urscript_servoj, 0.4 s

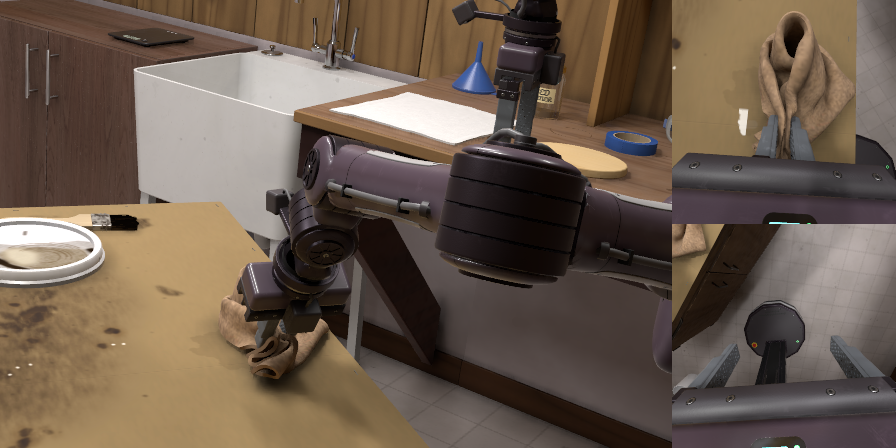R joints 153 31 -109 115 -84 54 167, 359 -109 1165, 0 0 -100, 0 -100 0, 110. L joints 118 56 -123 112 -45 5 102, 539 168 949, 36 -36 -86, -71 -71 0, 13. Torso joints 684. Camera 105 1173 1492, 33 -88 -34, -92 -38 11
servoj([2.6766, 0.5416, -1.9107, 2.0005, -1.4641, 0.9509, 2.9138]) # right
rq_move(0) # right
servoj([2.0601, 0.9849, -2.1486, 1.9588, -0.7904, 0.0839, 1.7773]) # left
rq_move(224) # left
set_torso([0.684])

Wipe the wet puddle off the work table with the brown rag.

servoj([2.6754, 0.5394, -1.9123, 1.9976, -1.4637, 0.9498, 2.9126]) # right
servoj([2.0775, 1.0826, -2.1654, 1.9893, -0.8219, 0.0986, 1.7073]) # left
rq_move(239) # left
